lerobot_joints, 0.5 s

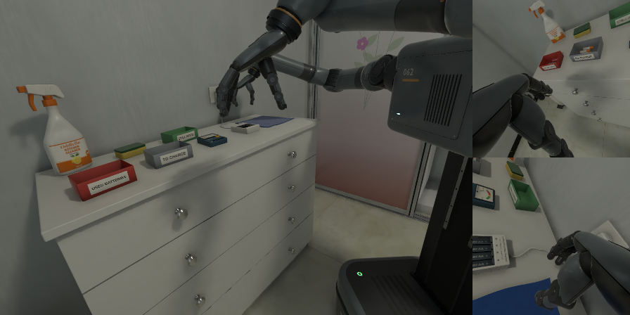R joints 19 82 4 90 80 -76 5, 569 -550 266, -1 0 -100, 100 0 -1, 59, tips 17 9 123, 27 85 125, 6 85 125, -16 87 121. L joints 81 66 -54 124 70 -92 74, 550 95 330, 0 0 -100, -100 0 0, 96, tips 17 13 122, 29 -106 123, 6 -107 125, -18 -107 121. Torso joints 480. Camera 569 550 390, 6 -93 -35, -100 -3 -9
{"right_j1.pos": 18.6, "right_j2.pos": 82.2, "right_j3.pos": 4.3, "right_j4.pos": 89.9, "right_j5.pos": 80.1, "right_j6.pos": -75.6, "right_j7.pos": 4.8, "right_grip.pos": 62, "right_thumb_x.pos": 17.2, "right_thumb_y.pos": 9.0, "right_thumb_z.pos": 123.4, "right_index_x.pos": 27.0, "right_index_y.pos": 84.6, "right_index_z.pos": 124.6, "right_middle_x.pos": 5.6, "right_middle_y.pos": 85.2, "right_middle_z.pos": 124.5, "right_ring_x.pos": -16.1, "right_ring_y.pos": 86.6, "right_ring_z.pos": 121.0, "left_j1.pos": 80.8, "left_j2.pos": 65.5, "left_j3.pos": -53.5, "left_j4.pos": 123.9, "left_j5.pos": 70.0, "left_j6.pos": -91.7, "left_j7.pos": 73.7, "left_grip.pos": 100, "left_thumb_x.pos": 16.8, "left_thumb_y.pos": 12.6, "left_thumb_z.pos": 122.0, "left_index_x.pos": 29.1, "left_index_y.pos": -106.0, "left_index_z.pos": 123.5, "left_middle_x.pos": 5.6, "left_middle_y.pos": -106.9, "left_middle_z.pos": 124.6, "left_ring_x.pos": -18.0, "left_ring_y.pos": -107.0, "left_ring_z.pos": 121.0, "t1.pos": 479.9}

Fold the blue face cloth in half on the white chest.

{"right_j1.pos": 26.8, "right_j2.pos": 78.0, "right_j3.pos": -3.4, "right_j4.pos": 77.9, "right_j5.pos": 77.9, "right_j6.pos": -72.7, "right_j7.pos": -3.5, "right_grip.pos": 47, "right_thumb_x.pos": 17.2, "right_thumb_y.pos": 22.0, "right_thumb_z.pos": 123.4, "right_index_x.pos": 26.6, "right_index_y.pos": 75.2, "right_index_z.pos": 124.6, "right_middle_x.pos": 5.6, "right_middle_y.pos": 79.5, "right_middle_z.pos": 124.6, "right_ring_x.pos": -15.7, "right_ring_y.pos": 79.2, "right_ring_z.pos": 121.0, "left_j1.pos": 80.7, "left_j2.pos": 65.6, "left_j3.pos": -53.5, "left_j4.pos": 123.9, "left_j5.pos": 70.0, "left_j6.pos": -91.6, "left_j7.pos": 73.7, "left_grip.pos": 100, "left_thumb_x.pos": 16.8, "left_thumb_y.pos": 12.6, "left_thumb_z.pos": 122.0, "left_index_x.pos": 29.1, "left_index_y.pos": -106.0, "left_index_z.pos": 123.5, "left_middle_x.pos": 5.6, "left_middle_y.pos": -106.9, "left_middle_z.pos": 124.6, "left_ring_x.pos": -18.0, "left_ring_y.pos": -107.0, "left_ring_z.pos": 121.0, "t1.pos": 480.2}
